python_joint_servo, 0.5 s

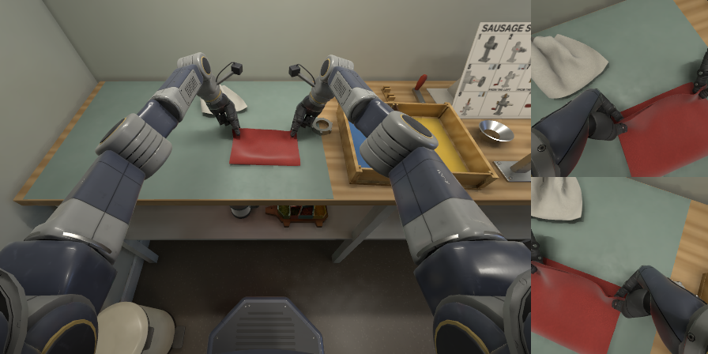R joints 0 80 -67 5 84 -74 14, 673 -94 886, -49 38 -79, 85 0 -53, 0, tips 14 39 125, 16 52 126, 6 44 65, -10 43 57, -22 41 52. L joints 1 80 -56 7 72 -74 14, 676 94 891, -47 -37 -80, -86 0 51, 0, tips 14 -37 126, 17 -50 125, 6 -44 65, -10 -42 57, -22 -41 52. Torso joints 579. Base. Head 0 55. Camera 108 0 1429, 57 0 -82, 0 -100 0
right.servo_j([0.003, 1.396, -1.163, 0.093, 1.459, -1.288, 0.239])
right.gripper.move(0.000)
right.move_thumb(0.014, 0.039, 0.125)
right.move_index(0.016, 0.052, 0.126)
right.move_middle(0.006, 0.044, 0.065)
right.move_ring(-0.010, 0.043, 0.057)
right.move_little(-0.022, 0.041, 0.052)
left.servo_j([0.010, 1.390, -0.969, 0.127, 1.249, -1.297, 0.253])
left.gripper.move(0.000)
left.move_thumb(0.014, -0.037, 0.126)
left.move_index(0.017, -0.050, 0.125)
left.move_middle(0.006, -0.044, 0.065)
left.move_ring(-0.010, -0.042, 0.057)
left.move_little(-0.022, -0.041, 0.052)
torso.move(0.579)
base.move(0.000, 0.000, 0.000)
head.move(0.000, 0.958)

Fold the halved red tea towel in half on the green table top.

right.servo_j([0.095, 1.364, -1.182, 0.289, 1.430, -1.276, 0.332])
right.gripper.move(0.010)
right.move_thumb(0.015, 0.030, 0.124)
right.move_index(0.015, 0.065, 0.125)
right.move_middle(0.006, 0.044, 0.073)
right.move_ring(-0.010, 0.040, 0.066)
right.move_little(-0.021, 0.039, 0.059)
left.servo_j([0.092, 1.340, -0.986, 0.318, 1.223, -1.300, 0.338])
left.gripper.move(0.009)
left.move_thumb(0.015, -0.030, 0.124)
left.move_index(0.015, -0.064, 0.126)
left.move_middle(0.006, -0.043, 0.074)
left.move_ring(-0.010, -0.040, 0.066)
left.move_little(-0.021, -0.040, 0.058)
